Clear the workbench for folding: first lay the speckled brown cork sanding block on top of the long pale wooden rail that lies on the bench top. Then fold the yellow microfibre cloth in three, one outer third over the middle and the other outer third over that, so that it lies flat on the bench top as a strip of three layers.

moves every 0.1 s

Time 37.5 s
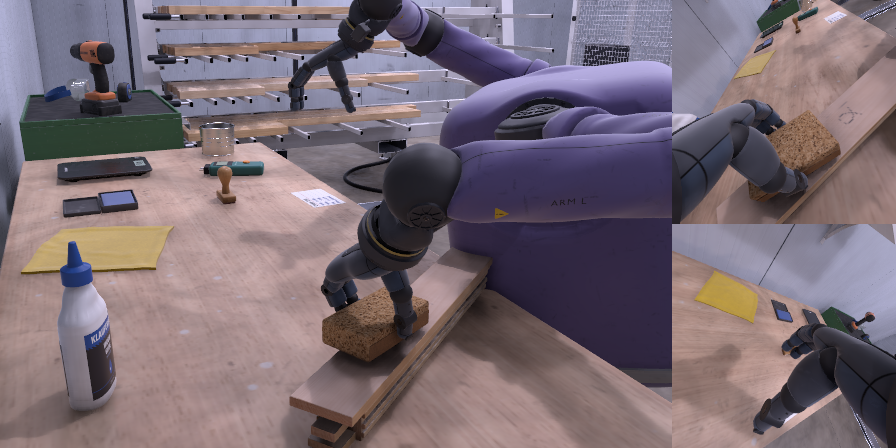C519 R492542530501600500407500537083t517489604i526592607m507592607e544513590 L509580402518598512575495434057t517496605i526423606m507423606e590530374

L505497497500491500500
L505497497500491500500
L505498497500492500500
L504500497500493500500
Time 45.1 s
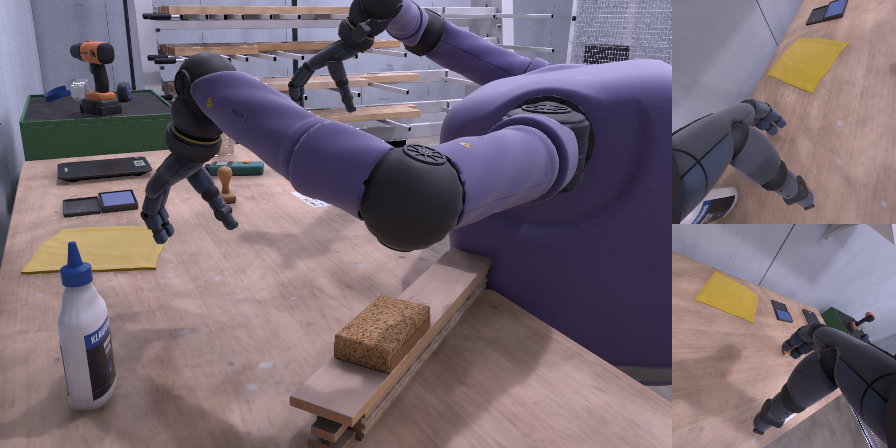C519 R492541530500600500407500537083t517489604i526592607m507592607e544512590 L451569446527596509594477473083t516510604i526409606m507409606e513541387

L480491539495494507500e471490529
L484491538496494507500
L486488536497494507500
L488488534497495507500e480490529
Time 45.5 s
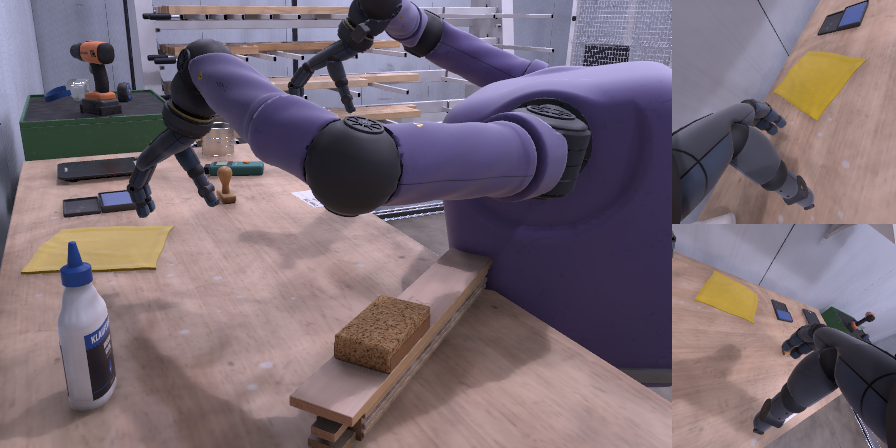C519 R492542530501600500407500537083t517489604i526592607m507592607e544513590 L441566465516599504598485485083t516510604i526409606m507409606e502537400

L490489531498496507500
L492489528498496507500
L495490525498497506500e489491522
L496491521499498506500
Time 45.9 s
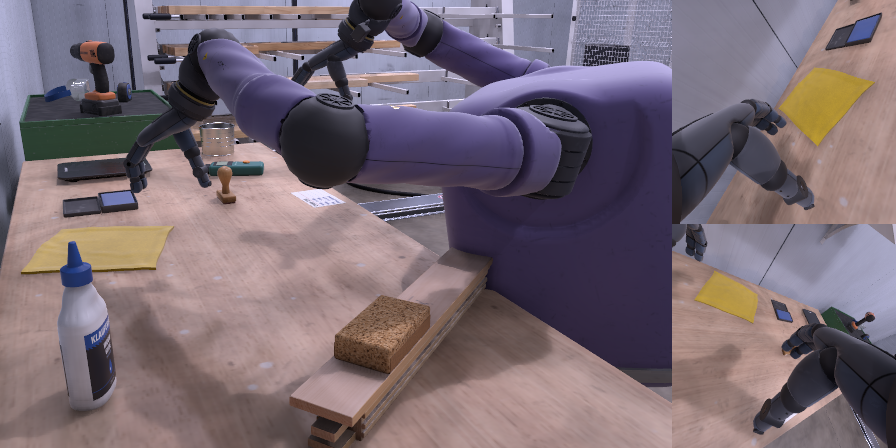C519 R492542530501600500407500537083t517489604i526592607m507592607e544513590 L436562477506600501599494491083t516510604i526409606m507409606e496533410

L497492516500498505500
L499494512500498503500
L500495508499499502500
L501497504
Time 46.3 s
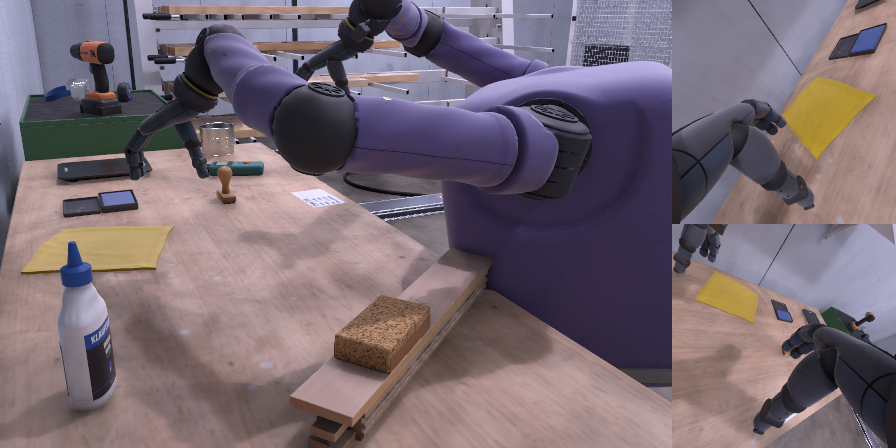C519 R492542530501600500407500537083t517489604i526592607m507592607e544513590 L434559482501600500600499494083t516510604i526409606m507409606e494531414

hold
hold
R503502505500499500500t500501500i500499500e505496507 L497500507
R505506511500497500500t500506502i500495501m500498501e509494514 L492502515500498501500
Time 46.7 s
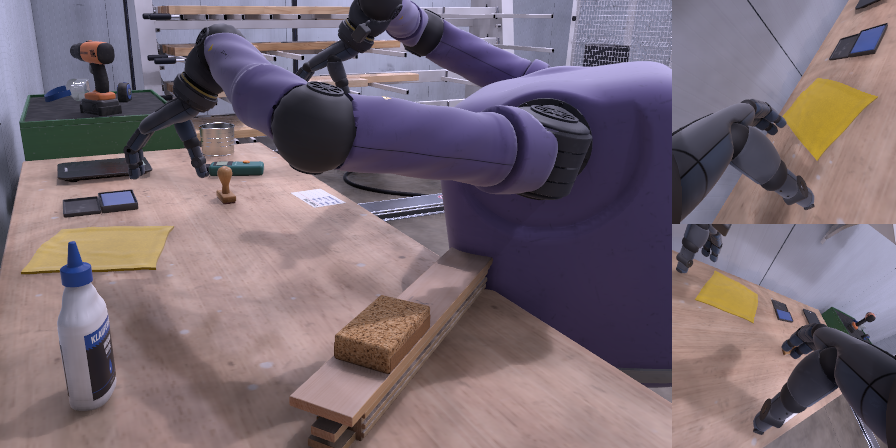C519 R492542530501600500407500536083t517489604i526592607m507592607e544512591 L433559483500600500600500494083t516510604i526409606m507409606e493531416

R505509516500496500500t500504501i500497500m500498500 L488505522500497501500
R505511517500496500500t500503501i500496500m500496500 L485507524
R506513518500495500500t500502501i500501500m500501500 L482509523500498500500e491500531
R508514520500494500500t500508501i500497500m500499500 L481511522500497501500
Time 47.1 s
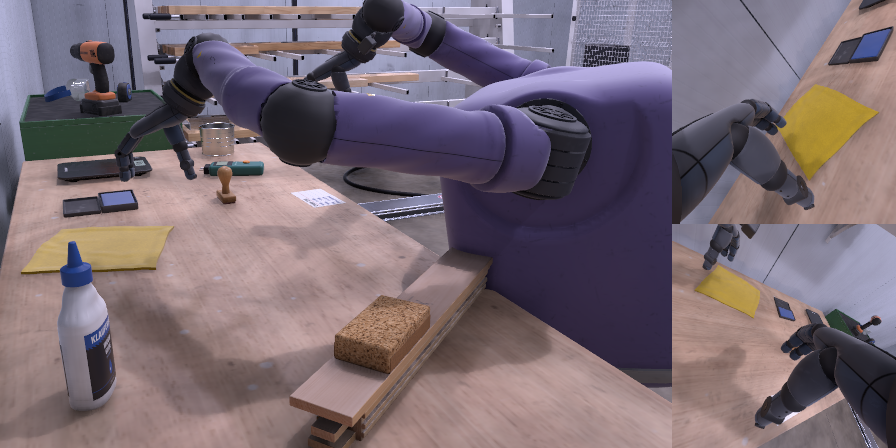C519 R494547538500600500405500530079t517493606i526588607m507588607e548514600 L426563493500600500600500497083t516510604i526409606m507409606e489531427

R508515522500494500500t500503500i500496500m500496500 L482513522500496501500
R507516522500494500500t500503500i500496500m500496500 L484517521500497501500
R506516523500494500500i500496500m500496500 L484518517500497501500
R506516522500494500500i500496500m500496500 L484519513501497501500
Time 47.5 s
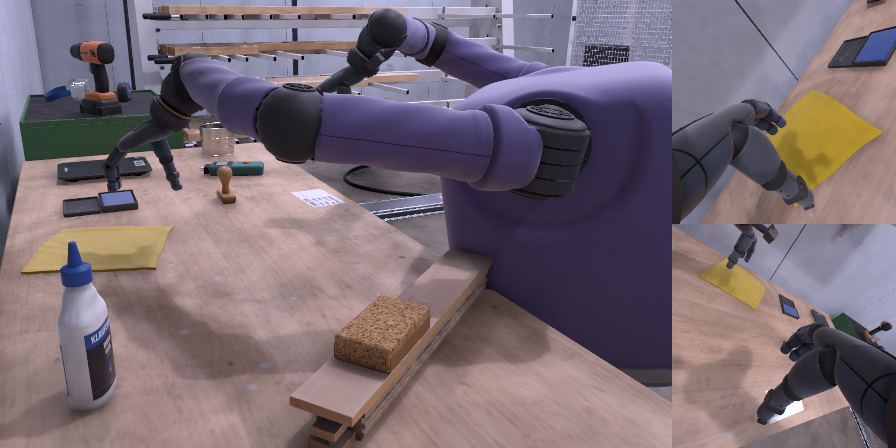C519 R496555548500600500402500521072t517497606i526585607m507585607e552520611 L417571502500600499600500503083t516510604i526409606m507409606e486534440

R506515522500494500500i500496500m500496500 L485519510501497501500
R506513521500494500500t500505499i500496499m500496499 L487520507500497501500
R506513521500494500500t500494499i500496500m500496500 L489521504
R506513521500495500500i500495500m500495500 L491523501500498501500
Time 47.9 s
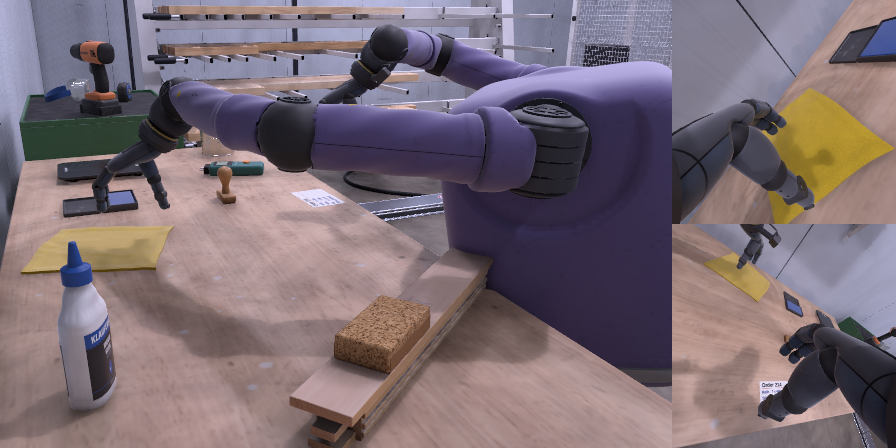C519 R498562557500600500401500512065t517500606i526580606m507580606e559526621 L411581505499600500600501506083t516510604i526409606m507409606e485539448

R505513519500495500500i500495500m500495500 L492524499500498501500
R504512517500495500500i500495500m500495500 L494523498500498501500e501510510
R504511515500496500500t500503501i500498500m500499500 L496521497
R505508511500497500500t500512502i500494500m500497500 L497516497
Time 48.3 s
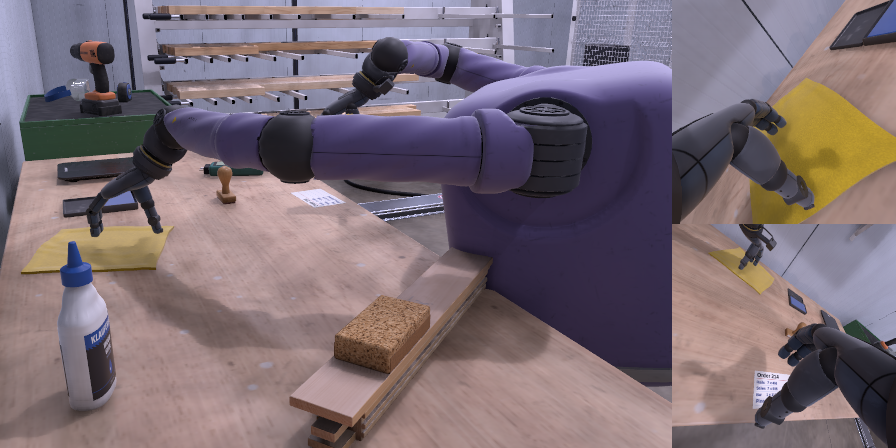C519 R500568565500600500400500504066t517494606i526575607m507575607e565531628 L407591505498600500600502509083t516510604i526409606m507409606e485544451

R504504506t500504500i500498500 L499509498500499500500
Rt500508499 L501501499
Rt500505499
Rt500501500i500496500m500498500
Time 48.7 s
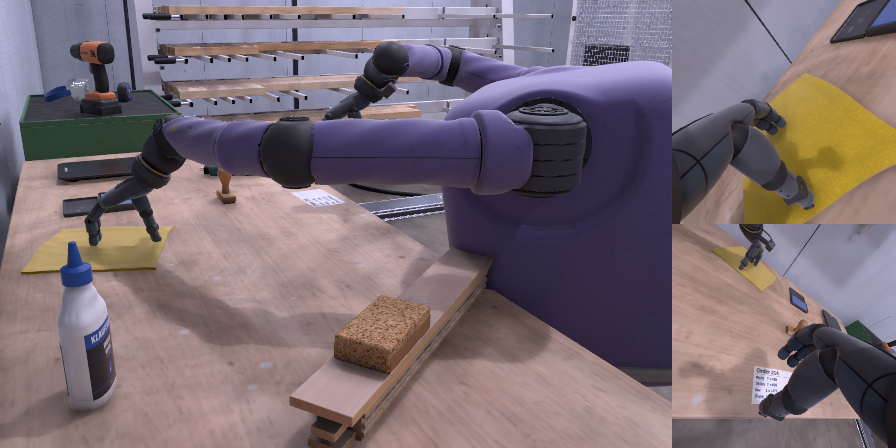C519 R501569567500600500400500503054t517504606i526573607m507573607e567532629 L407594504498600500599502510083t516510604i526409606m507409606e485545452

Rt500511500i500489498m500494499
Rt500501500i500498500m500499500 L501499500
R501498499t500512499i500494499m500498500
R502497499t500499499i500505500m500505500
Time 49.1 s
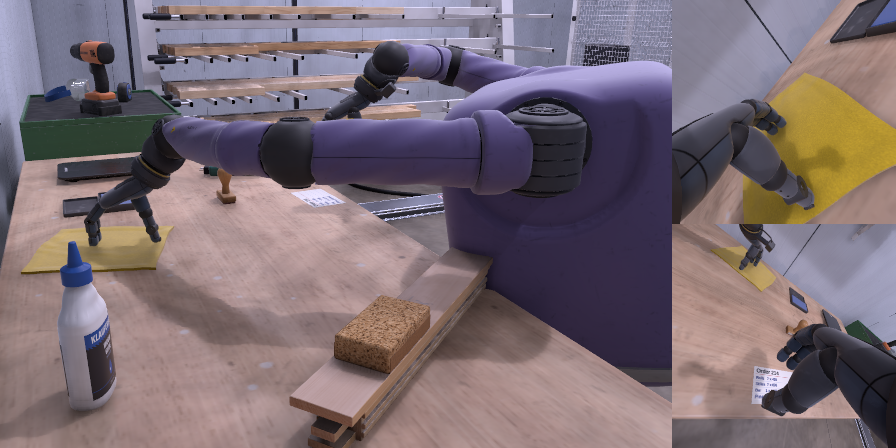C519 R500569567500600500400500503044t517509606i526569606m507569606e567532629 L406594504498600500599502510083t516510604i526409606m507409606e485546452

hold
hold
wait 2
Rt500499500
L502500499
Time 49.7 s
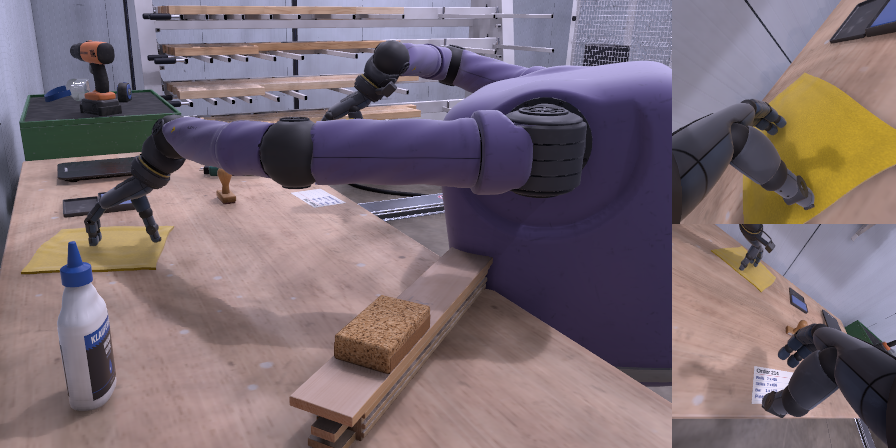C519 R501569567500600500400500503049t517508605i526572606m507572606e567532629 L407594504498600500599502510083t516510604i526409606m507409606e485546452

L502501500
L501501500
L501501500
L502501499
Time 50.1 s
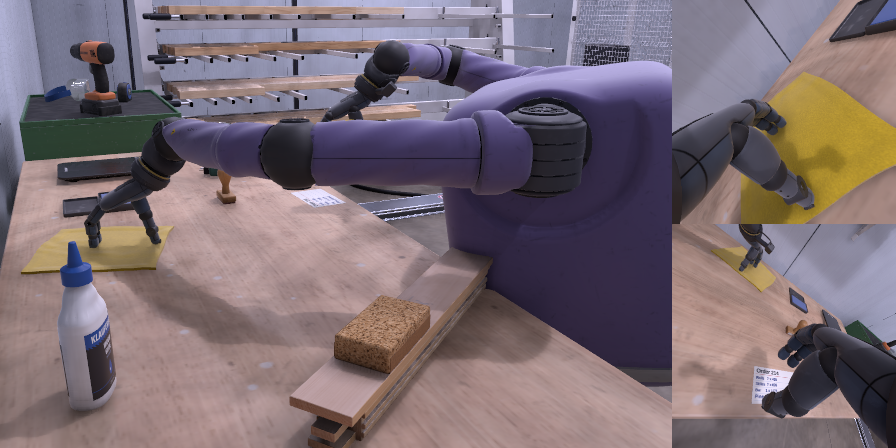C519 R501569567500600500400500503050t517507605i526572606m507572606e567532629 L406595505498600500599502510083t516510604i526409606m507409606e485546452

L502501499
L502501499
L502501499
L502501499
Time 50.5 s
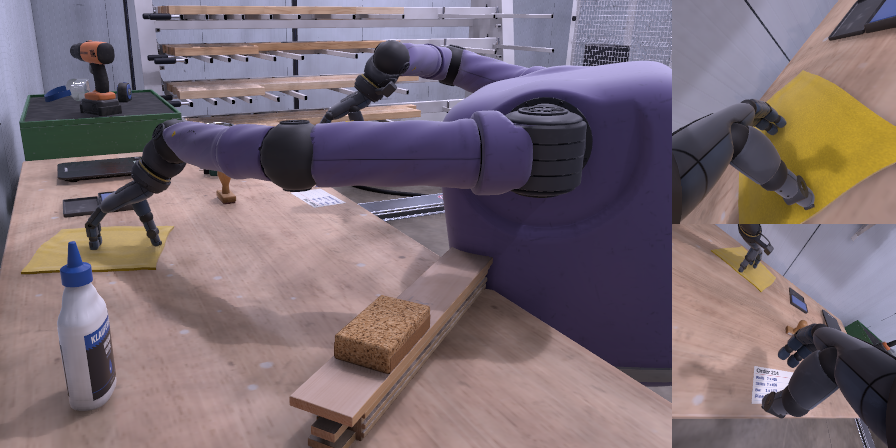C519 R501569567500600500400500503050t517507605i526572606m507572606e567532629 L407596505498600500599502510083t517510604i526409606m507409606e485547452

L502498499
hold
hold
Lt501500500
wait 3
L502500499t500499500
hold
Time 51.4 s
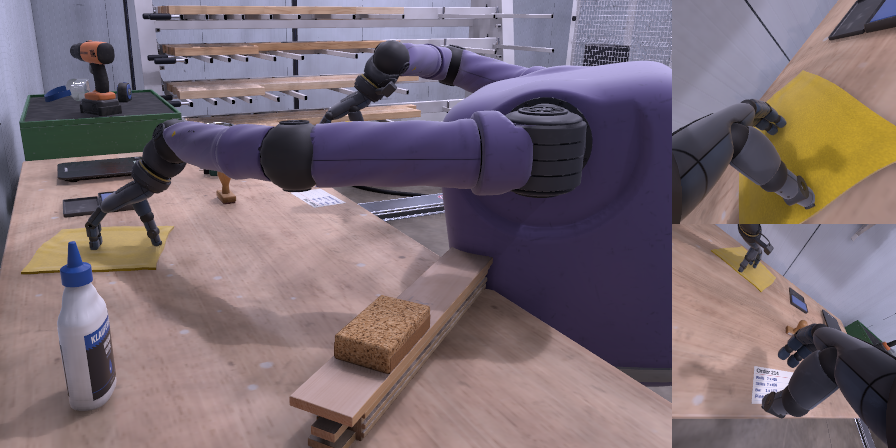C519 R501569567500600500400500503050t517507605i526572606m507572606e567532629 L407596504498600500599502510083t517510604i526409606m507409606e485547452

hold
hold
L504500500
L507501500500501500500t500499500
L509500500
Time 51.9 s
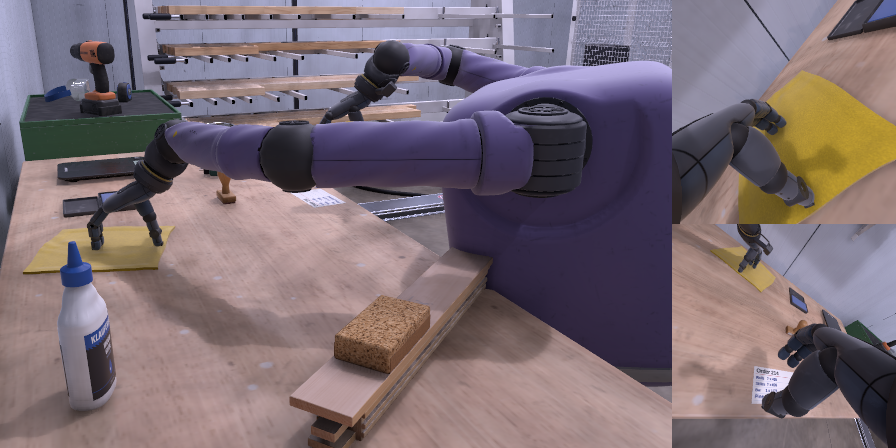C519 R501569567500600500400500503050t517507605i526572606m507572606e567532629 L408596505498600500600502509083t517509604i526409606m507409606e485547451

L511500501t500500499
L512501501t500500499
L512500501500501501500t500499500
L513500501t500497501
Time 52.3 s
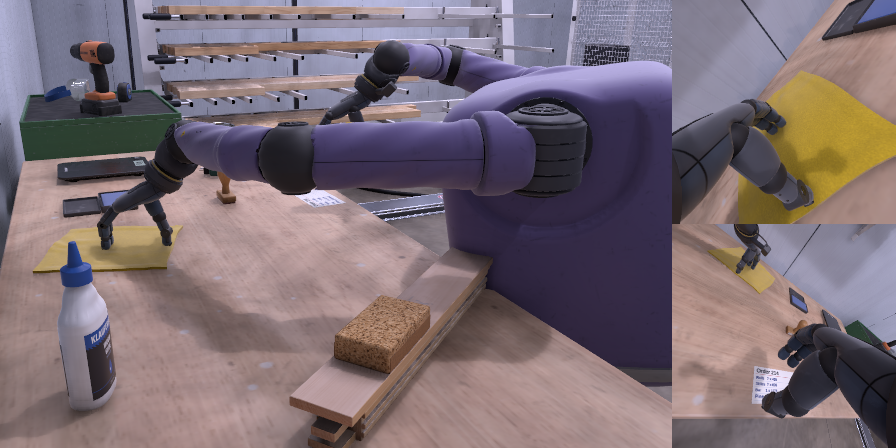C519 R501569567500600500400500503050t517507605i526572606m507572606e567532629 L412596505498600500600502509083t517509603i526408606m507408606e485546447

L514500501500501500500t501496501i500501501m500501501
L514501502
L514501502500501500500t501499500i500501500
L515501502500502500500m500501500
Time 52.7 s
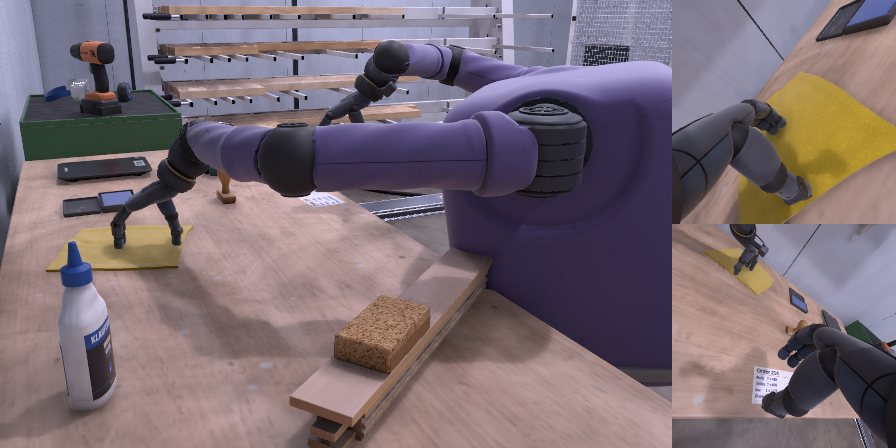C519 R501569567500600500400500503050t517507605i526572606m507572606e567532629 L417596506498600500600502507080t517504605i526409607m507409607e485546444

L516501502
L516501502500501500500t501501500m500501500
L517501503500502500500
L517501503
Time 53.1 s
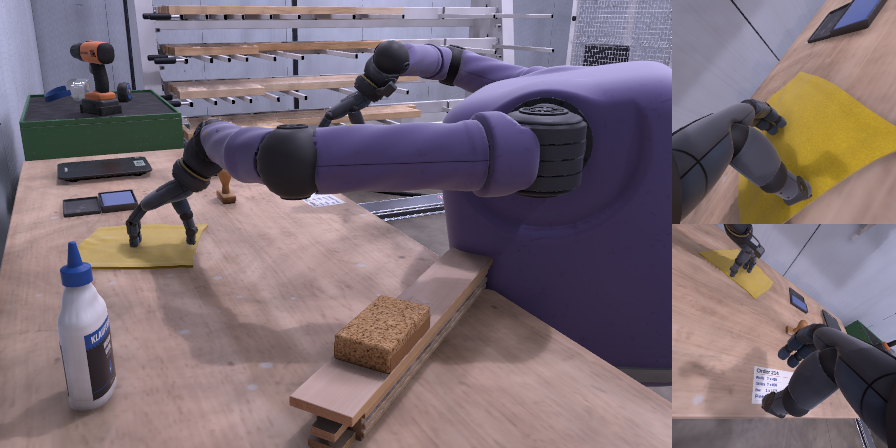C519 R501569567500600500400500503050t517507605i526572606m507572606e567532629 L424596507498600500600502505079t517504605i526409607m507409607e486546440

L517501503500501500500
L512501502t501501500
hold
hold
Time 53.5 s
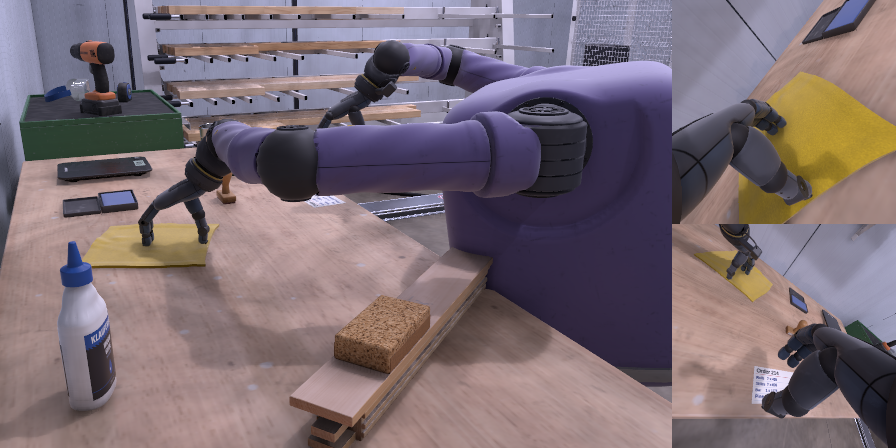C519 R501569567500600500400500503050t517507605i526572606m507572606e567532629 L428596508498600500600502504079t518504605i526409607m507409607e486546439

hold
hold
hold
hold
hold
hold
hold
Li500499500
hold
hold
hold
L502501500
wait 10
L507501501499501501500
L514501503499502501500
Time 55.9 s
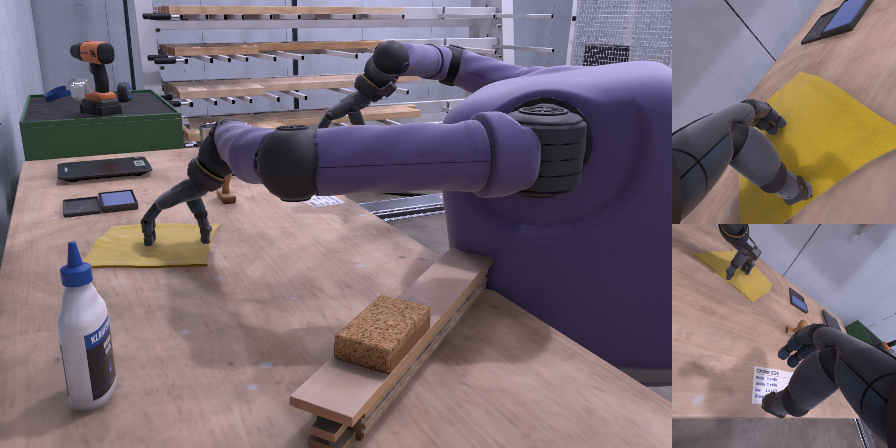C519 R501569567500600500400500503050t517507605i526572606m507572606e567532629 L430596509497600500600503503080t518504605i526409607m507409607e486546439

L517501504500503500500i500500499
L518501504500502500500i500501500
L518501504500502500500i500501500m500501500
L518501504i500500501m500500501
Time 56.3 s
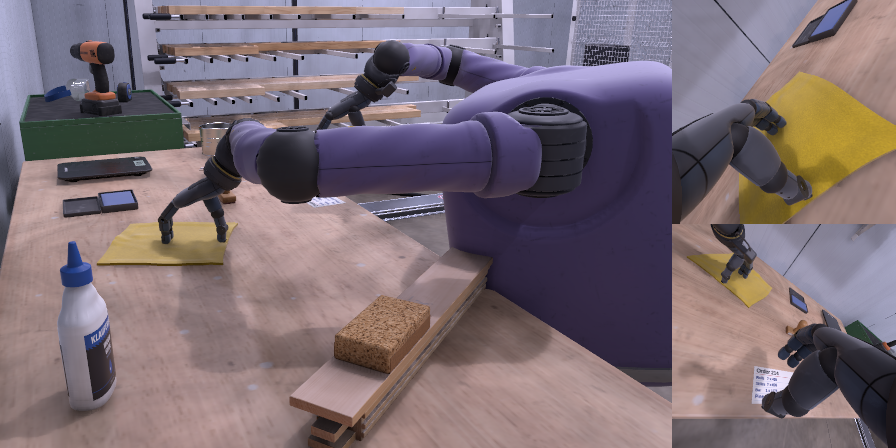C519 R501569567500600500400500503050t517507605i526572606m507572606e567532629 L437596511498600500600502500079t518504605i526409606m507409606e486546437

L518501504500502500500i500499500m500499500
L519501505i500499500m500499500
L519501505499502500500i500501500m500501500
L518501505i500501500m500501500
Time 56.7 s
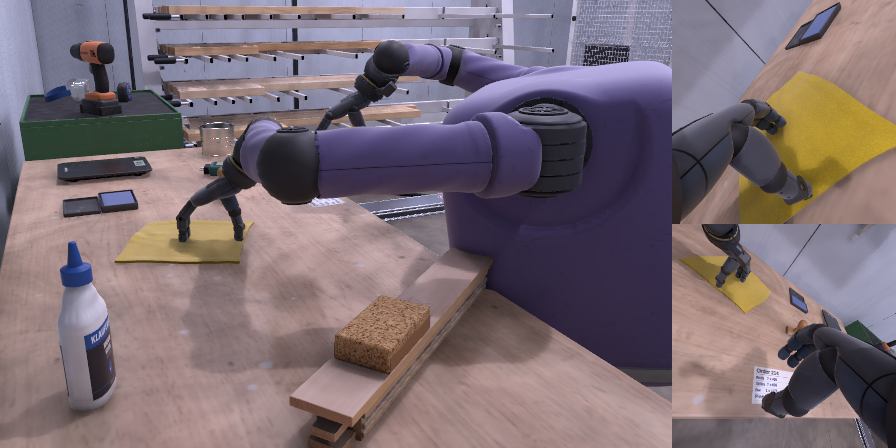C519 R501569567500600500400500503050t517507605i526572606m507572606e567532629 L443596512498600499600502498080t518504605i526408607m507408607e486546437

L518501505500502501500
L519501506i500501500m500501500
L518501506500502500500
L518501506500503500500
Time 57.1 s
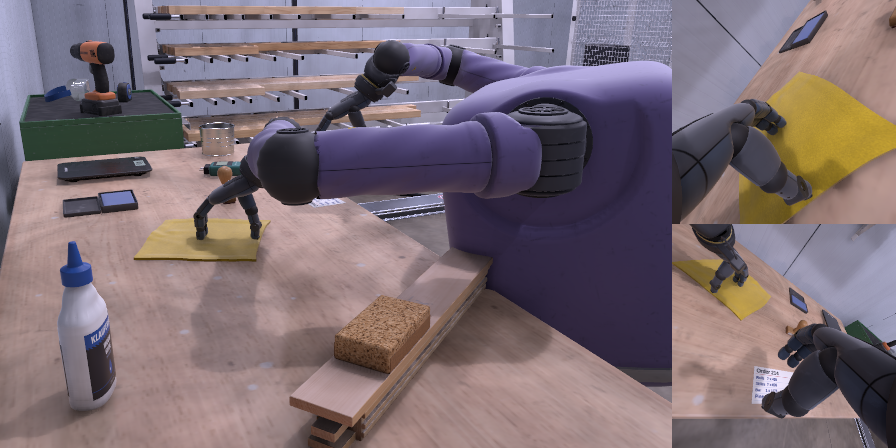C519 R501569567500600500400500503050t517507605i526572606m507572606e567532629 L451596515498600500600502495080t518504605i526409607m507409607e486547437

L518501505500503500500
L518501505500502500500
L517501506500502500500
L517501506500502500500
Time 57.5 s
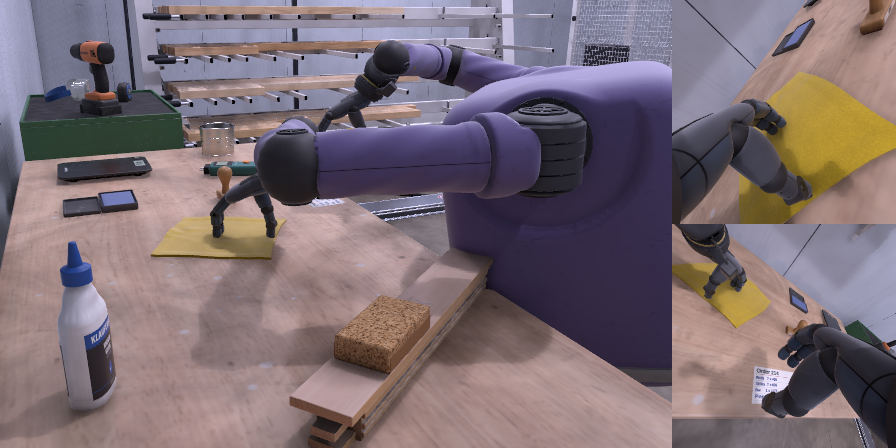C519 R501569567500600500400500503050t517507605i526572606m507572606e567532629 L458596518498600500600502492080t518504605i526409606m507409606e486547438

L517501506500502500500
L516501505500502500500
L516501505500502501500
L516501506500502501500
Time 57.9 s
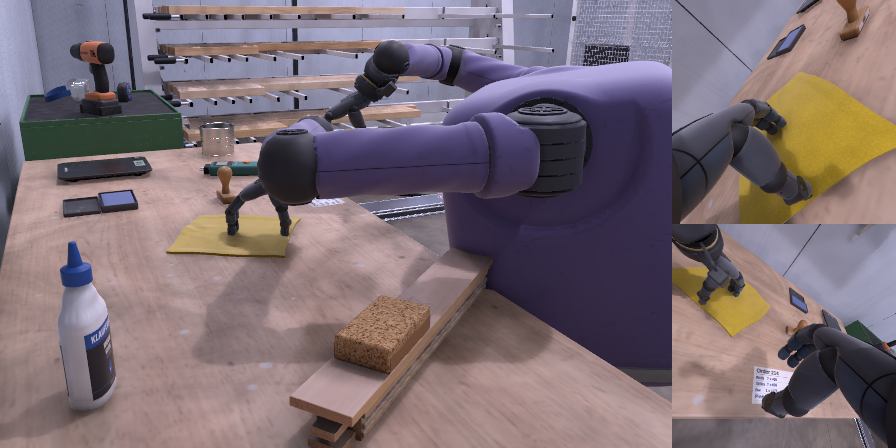C519 R501569567500600500400500503050t517507605i526572606m507572606e567532629 L464596520497600500599503489080t517504605i526409606m507409606e486548440

L515501506500502500500
L514501505500502500500
L514501505500502500500
L514501505500502500500
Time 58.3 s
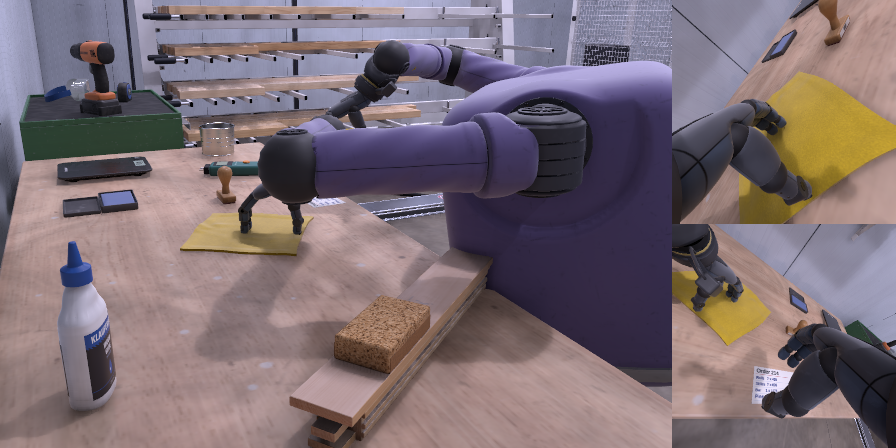C519 R501569567500600500400500503050t517507605i526572606m507572606e567532629 L469596523498600500599502486080t517504605i526409606m507409606e485548442

L513501505500502500500
L512501505
L512501504500502501500
L511500504t502501500
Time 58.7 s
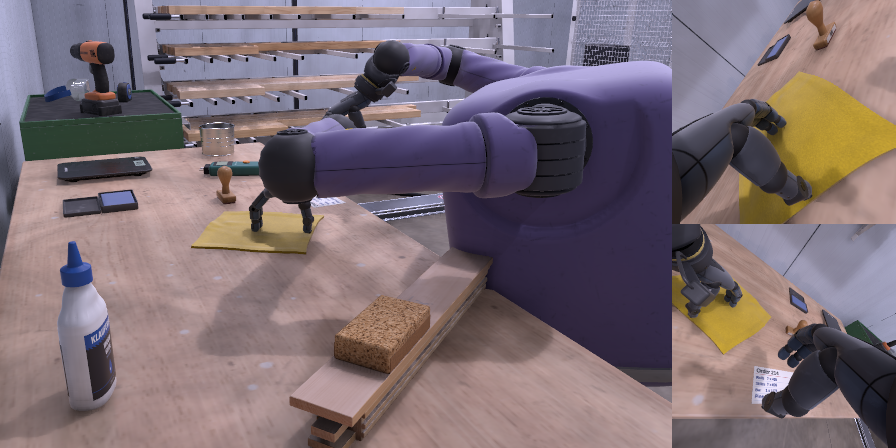C519 R501569567500600500400500503050t517507605i526572606m507572606e567532629 L474596525497600500599503484080t517504605i526409606m507409606e485548445

L510501504500501500500
L509501504
L506501502500501500500
hold
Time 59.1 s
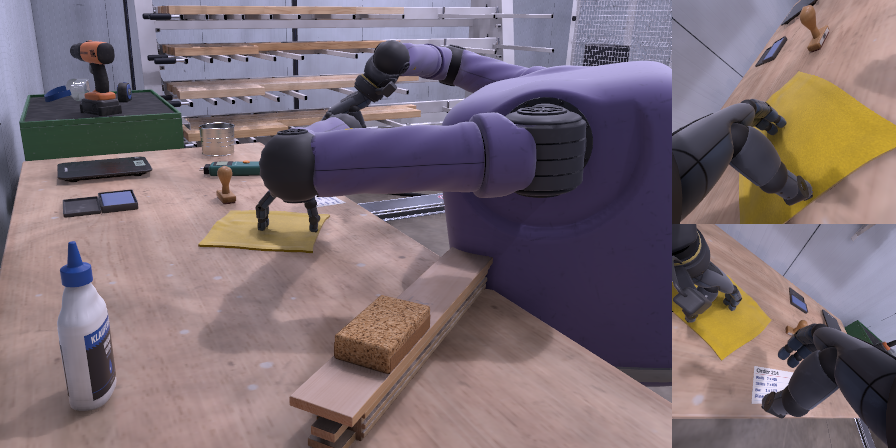C519 R501569567500600500400500503050t517507605i526572606m507572606e567532629 L476596526498600500599502483080t518504605i526409606m507409606e485549446

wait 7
Lt501501499
hold
hold
L502500500
hold
L502500500
Lt500500501
hold
hold
hold
hold
hold
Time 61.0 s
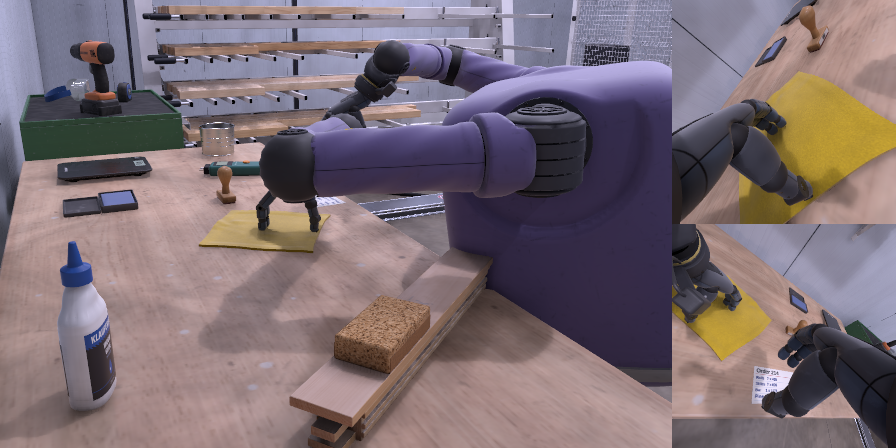C519 R501569567500600500400500503050t517507605i526572606m507572606e567532629 L476596526498600500599502483080t518505604i526409606m507409606e485549446

Lt500501499
hold
hold
hold
hold
Lt499500500
hold
hold
Li500501501m500501501
hold
hold
Li500501500m500501500
hold
hold
hold
hold
hold
hold
Li500501500m500501500
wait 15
Li500500499m500500499
hold
hold
Li500500501m500500501
Li500500501m500500501
hold
hold
hold
hold
hold
hold
hold
hold
hold
Li500501500m500501500
hold
hold
hold
hold
hold
hold
hold
hold
Lt501500500
Lt501500500
Lt501500500
Lt500500501i500500501m500500501
Lt500500501
Lt500501500
Lt500500499
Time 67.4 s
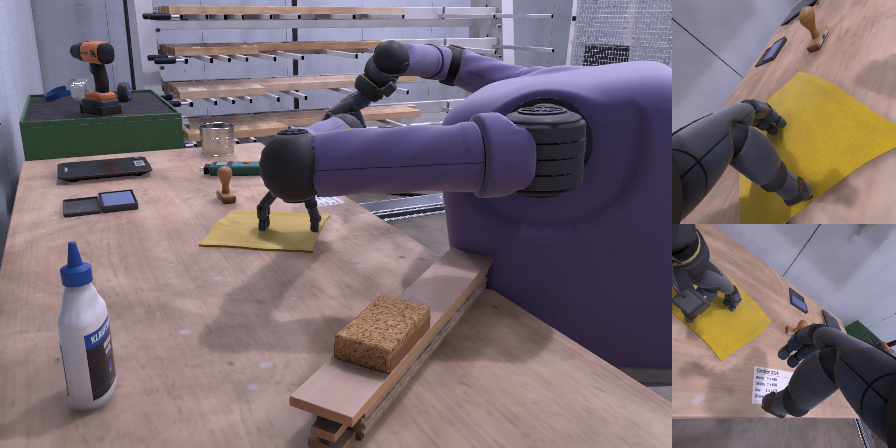C519 R501569567500600500400500503050t517507605i526572606m507572606e567532629 L476596526498600500599502483080t518505604i526409607m507409607e485549447

hold
hold
Li500500499m500500499
hold
hold
hold
Li500501500m500501500
hold
hold
hold
hold
hold
hold
hold
Li500501501m500501501
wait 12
Li500500499m500500499
hold
hold
Lt501500500
hold
Li500501501m500501501
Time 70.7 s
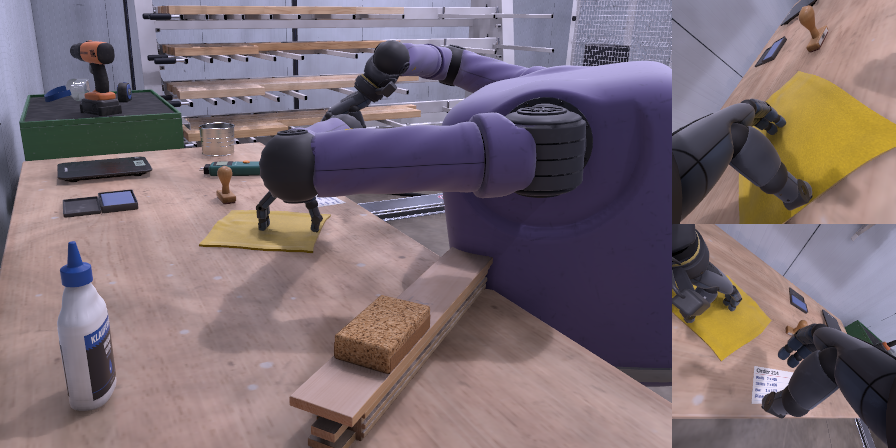C519 R501569567500600500400500503050t517507605i526572606m507572606e567532629 L476596526498600500599502483081t518505603i526409606m507409606e485549447

hold
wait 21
R498501495499500501500t500501500 L501495499t501499501i500503500m500503500
R494504491498500501500t500502500i500499500 L501491498t500496502i500506500m500506500
R492506489498500501500m500499500 L501488496t499497503i500505500m500505500
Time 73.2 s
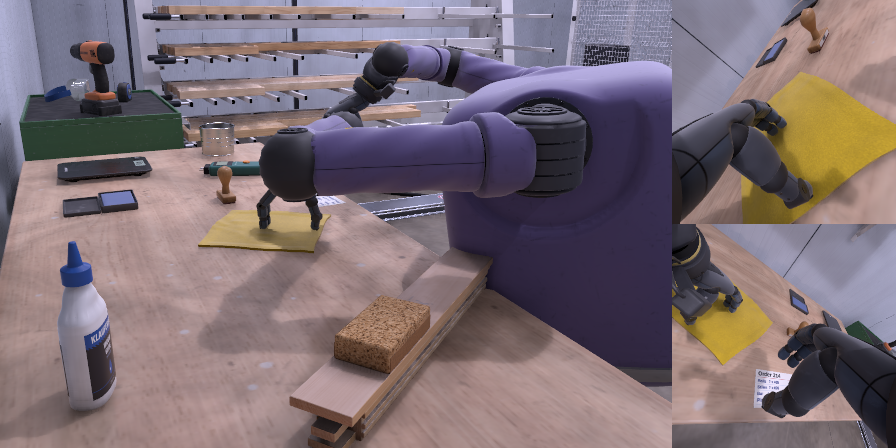C519 R499570565500600499400500503049t517508605i526572606m507572606e566533628 L476595526498600500598502483077t518505604i526412607m507412607e485548446

R492508488498501501500m500500501 L501488494i500505500m500505500
R492509487498501501500t500505500i500497500m500498500 L502491491501501500500t499500501
R491510485497500502500t500501500i500500501m500500501 L503495488t499496500i500505500m500505500
R491512484t500506500i500496500m500498500 L505497484502501500500t499500500i500501500m500501500
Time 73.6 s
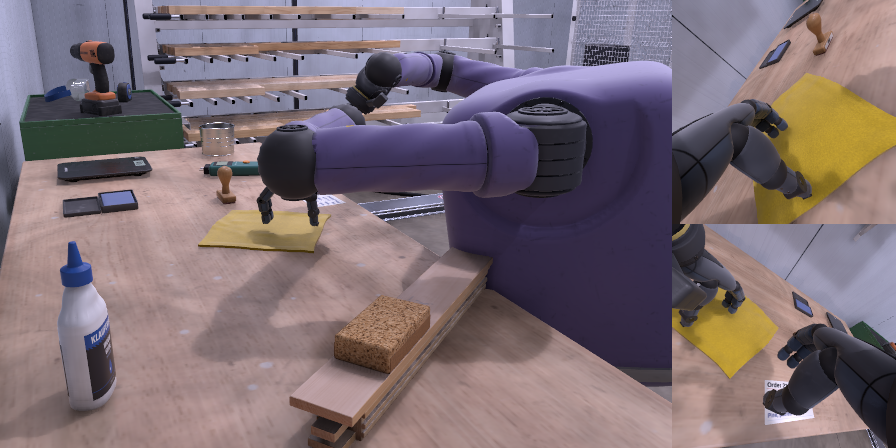C519 R496573560498600496400498504045t517511605i526571606m507571606e561536625 L477591523498600500598502482071t517503606i526416607m507416607e485547442

R491514485498500502500t500499500i500500501m500500501 L507498480503502500500t500494500i500504500m500502500
R492514485498500502500t500505500i500496500m500498500 L508498477503503500500t500497500i500505500m500505500
R494515486498501501500t500499500i500499500m500499500 L510498476503503500500t500492500i500510500m500510500e505499471
R495516486499501501500t500504500i500497500m500498500 L510498478504503500500t500499500i500503500m500502500
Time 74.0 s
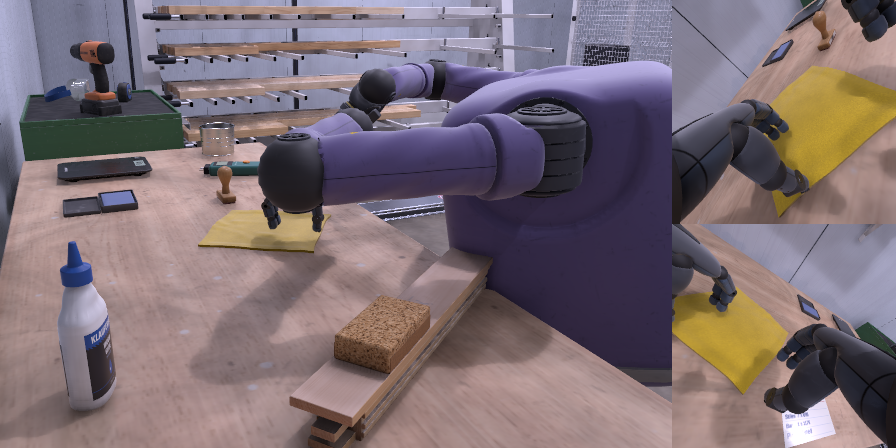C519 R491581553496600492400496505040t517514605i526569607m507569607e556540621 L480591513498600505598503478059t517497606i526422607m507422607e487547430

R496516487499500502500t500499500i500499500 L508498481503502500500t500493500i500506500m500503500
R497516489i500499500m500499500 L507498485502502500500t500498500i500505500m500505500
R497515490500500501500t499500500i500499500 L505499490502501501500t500492499i500505500m500505500
R498515490500500501500t500499500m500499500 L503502494t500499499i500505500m500505500
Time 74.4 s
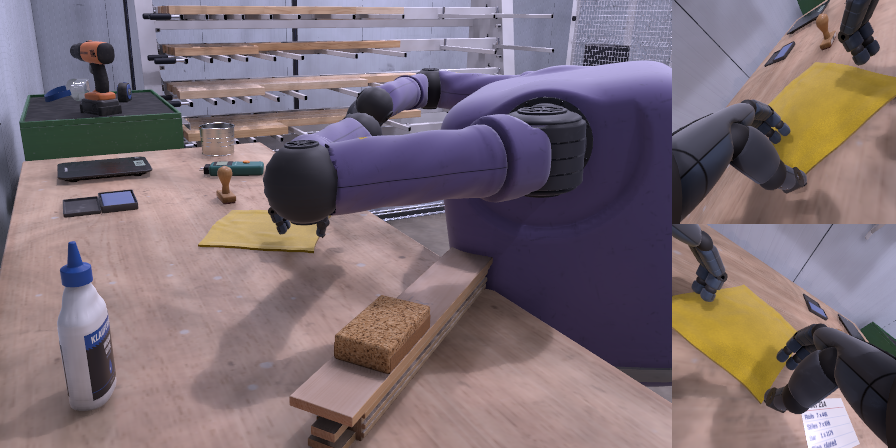C519 R489588548494599491400495505039t517513605i526568607m507568607e552545617 L483590506497600509597505476050t517493606i526427607m507427607e490548421

R500515492500500501500 L502506497501500501500t500498500i500505500m500505500
R500514494 L501508500i500501500m500501500
R500511495500500501500 L501509501500500501500t500494500i500503500m500502500
R501505496 L501505500t500496500
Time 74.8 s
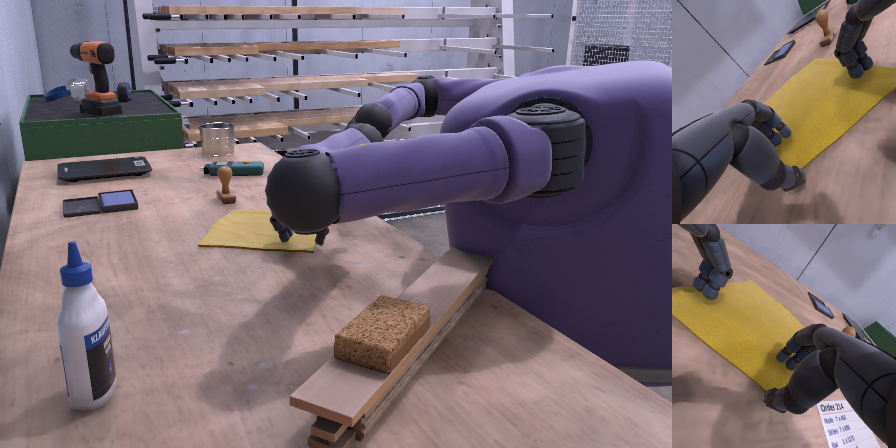C519 R488594544493599491400494505039t517513606i526567607m507567607e550549615 L483594505496599511597506476043t517490606i526431607m507431607e490550420

L501501500500500501500t500495499i500505499m500503499
Lt500500499i500501500m500501500
Lt500501500
Lt500501500
hold
R501499501
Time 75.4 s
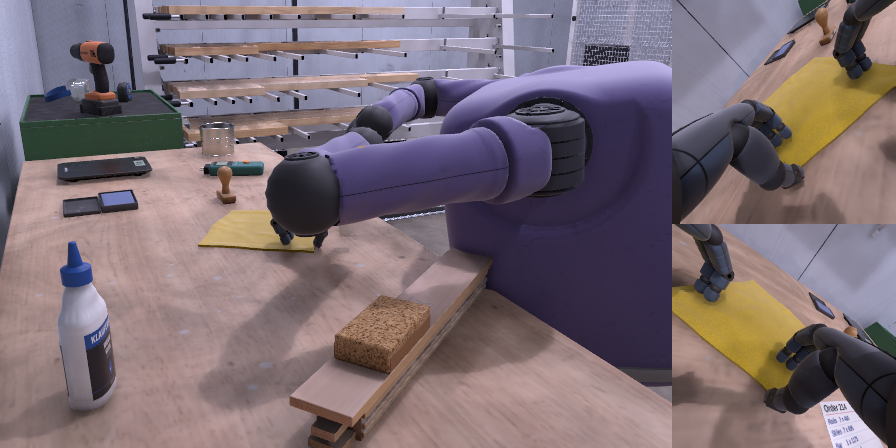C519 R488595544493599491400493505039t517513606i526567607m507567607e550549615 L483595505495599511597507476038t517487605i526433607m507433607e490551420

L501498500
R501499501
hold
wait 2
R501499500 L501501500
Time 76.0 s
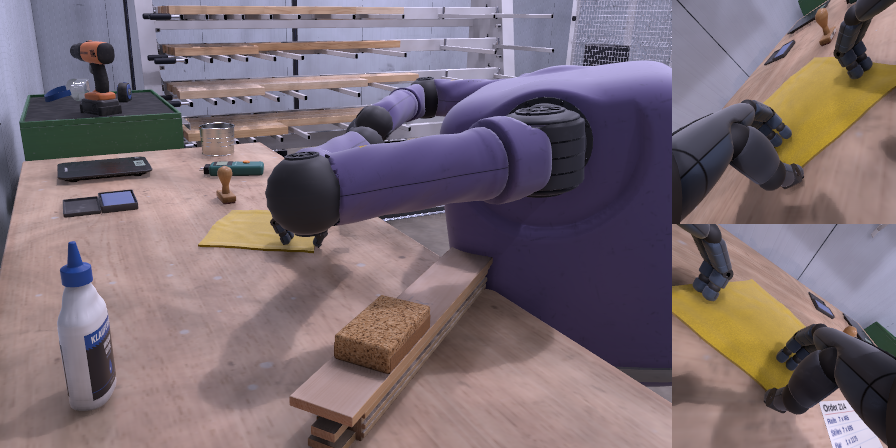C519 R488595544493599491400493505039t517513606i526567607m507567607e550549615 L483595505495599511597507476038t517487605i526433607m507433607e490550420

R501501500 L501504500
R501502500 L501504500
R501502500 L501503500
R501503500
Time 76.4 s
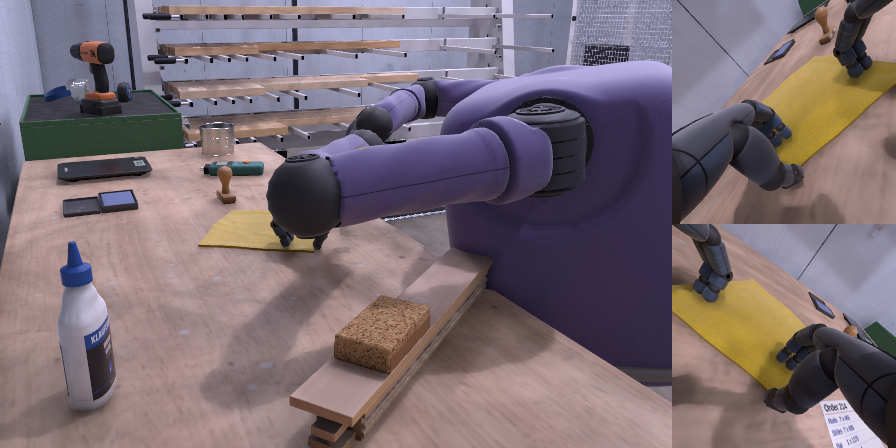C519 R488596544493599491400493505039t517513605i526567607m507567607e550549615 L483596505495599511597508476038t517486605i526433607m507433607e490551420

hold
L501502500t500500501
R501502500
hold
Rt500501501 L501502500
R501501500t500504500i500497499m500498499 L501501500t500497500i500503500m500502500
R500501500t501512498i500491498m500495499 L500501500t501491498i500507498m500504499
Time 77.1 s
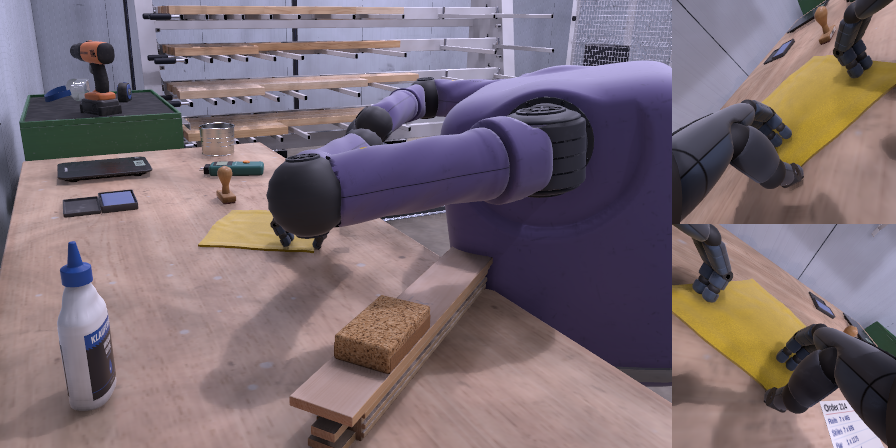C519 R488596544493599491400494505037t517514606i526566606m507566606e550549615 L483596506495599510597507476036t517486606i526434607m507434607e490551420

R499502500t501521495i500485496m500492498 L499501500t501483497i500512497m500507499
R498501500t502527493i500482495m500490498 L498501500t502474493i500518495m500510498
R499500500t502521493i500483494m500492498 L499500500t502477493i500517494m500509498
R500500500t501511497i500488497m500495500 L500500500t501486496i500513496m500506499
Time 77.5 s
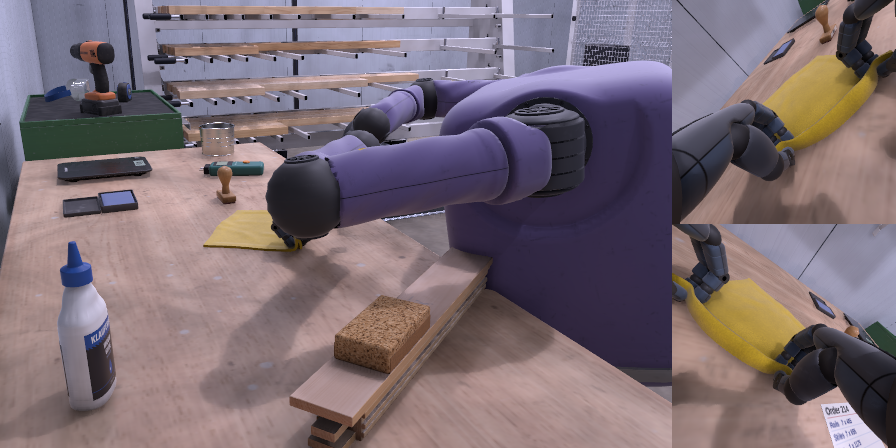C519 R487597544493599491400493505002t518536601i526554603m507554603e550549614 L482596506495599511597507476002t518464601i526446604m507446604e490551420

R499500501t500503500i500492499 L499500500t500496499i500508498
R499501501t499500501i500495499m500499501 L499501501t500501501i500505500m500500501
R499501501i500495500m500499501 L498501501i500504500m500501501
R498502501t499498501i500497500m500500501 L498501500t499503502i500502500m500500501
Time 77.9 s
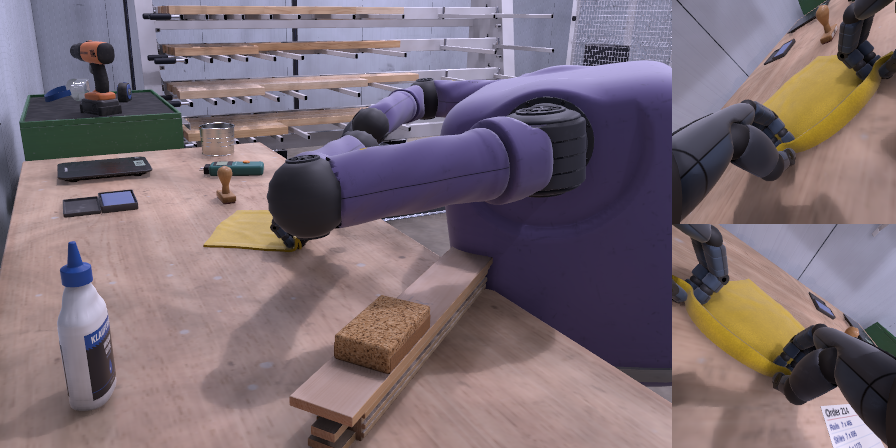C519 R486596544493599491400493505002t518534602i526552604m507552604e550550614 L481596506495599511597508476002t518466602i526448604m507448604e490551420

Rt499497502i500499501 L499501500t499503502i500501501
Rt499497502 Lt499504502i500499501m500498502
Rt499497501i500501501m500502501
Rt500498501m500502502 Lt500502501
Rt500498501
Rt500498501 Li500498501
R500502500t500498501i500503502m500503502 L500501500t500502500i500497501
Rt500501500i500501501m500502501 Lt500499500i500499501m500498501
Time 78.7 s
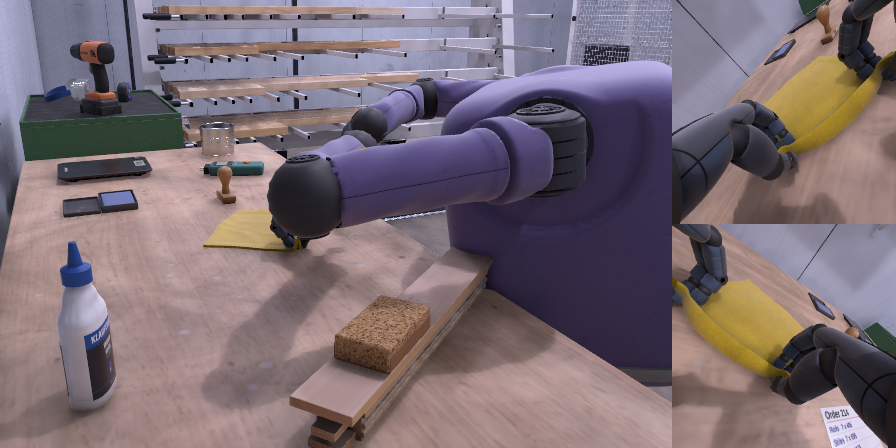C519 R486596544492599491400493505006t517529605i526550605m507550605e550549614 L481596506495599511597508476006t517470605i526449605m507449605e490551420

Rt501507498i500497499m500500501 Lt500493498i500503499m500500501
Rt501513496i500493498m500498500 Lt501487496i500507498m500502500
Rt501511497i500494498 Lt501486495i500508497m500503499
R501503501t501516494i500490496m500496499 L501501500t502481492i500512495m500505499
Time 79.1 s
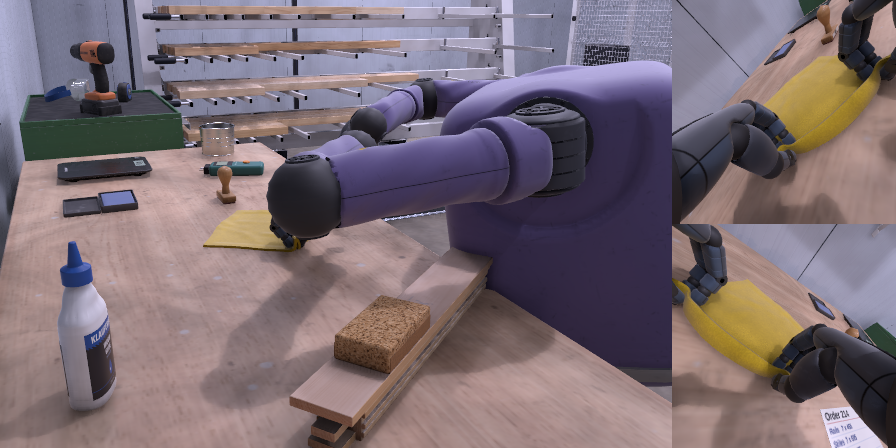C519 R485596544492599491400493504001t518533605i526549605m507549605e550549614 L480596506495599511597508476000t517467604i526451605m507451605e490551420

Rt502521491i500487494m500494498 Lt502479491i500513494m500506498
R501503501t502522490i500486493m500493498 L501502500t503479490i500514493
Rt502522490i500485493 L500502500t503478490m500507498
Rt502523489m500493497
R501503501 Li500515493
Ri500485492m500492497
Lt502478489
L501502500t502477489m500507497
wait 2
R501500501500500497500 L500499500499500497500
